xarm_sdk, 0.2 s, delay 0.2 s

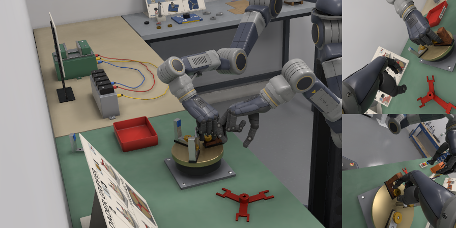R 480 172 960, 0 0 -100, -58 82 0, 2, tips 2 34 125, 27 59 126, 7 45 70, -10 41 62, -22 41 56. L 471 360 1042, 33 13 -93, -83 51 -23, 42, tips 15 -18 125, 24 -76 125, 6 -75 125, -10 -40 66, -21 -39 59. Base. Camera 921 1373 1673, -24 -87 -44, -95 30 -8
right.set_servo_cartesian([479.9, 171.5, 959.7, 179.8, 0.1, -144.8])
right.set_gripper_position(21)
right.move_thumb(2.0, 34.3, 124.6)
right.move_index(27.1, 58.6, 125.6)
right.move_middle(6.5, 44.8, 69.8)
right.move_ring(-9.8, 41.2, 62.3)
right.move_little(-22.0, 40.8, 55.6)
left.set_servo_cartesian([470.5, 360.5, 1042.0, -166.4, 16.0, -118.0])
left.set_gripper_position(372)
left.move_thumb(14.7, -18.4, 124.7)
left.move_index(23.7, -75.5, 125.1)
left.move_middle(6.1, -75.2, 125.1)
left.move_ring(-10.0, -40.0, 66.0)
left.move_little(-21.2, -38.9, 59.2)
base.move(0.0, 0.0, 0.0)

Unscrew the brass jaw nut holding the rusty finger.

right.set_servo_cartesian([479.8, 171.4, 959.3, 179.8, 0.1, -144.7])
right.set_gripper_position(91)
right.move_thumb(3.5, 27.7, 124.6)
right.move_index(26.3, 64.9, 125.6)
right.move_middle(6.5, 44.8, 69.9)
right.move_ring(-9.9, 41.2, 62.5)
right.move_little(-21.8, 40.8, 55.7)
left.set_gripper_position(374)
left.move_thumb(14.8, -18.1, 124.2)
left.move_index(23.7, -75.3, 125.1)
left.move_middle(6.1, -75.9, 125.1)
left.move_ring(-10.1, -40.1, 66.2)
left.move_little(-20.9, -39.5, 58.5)
